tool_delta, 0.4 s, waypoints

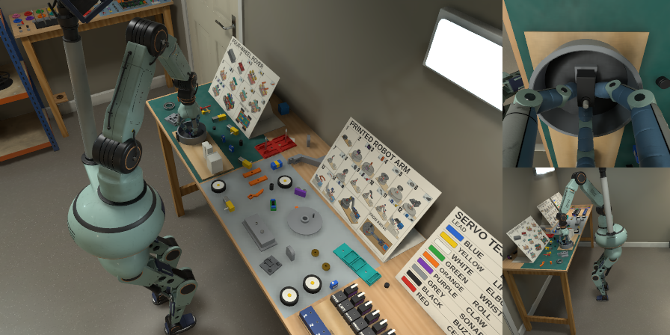R -268 1119 1375, -1 100 -2, 100 1 -2, 19, tips 0 -18 146, 16 9 146, -14 7 146. Base. Camera 2008, -1 70 71, 100 1 0

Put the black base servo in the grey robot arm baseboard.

R500500499500500500509t500496500i504502500m496502500 B500500500
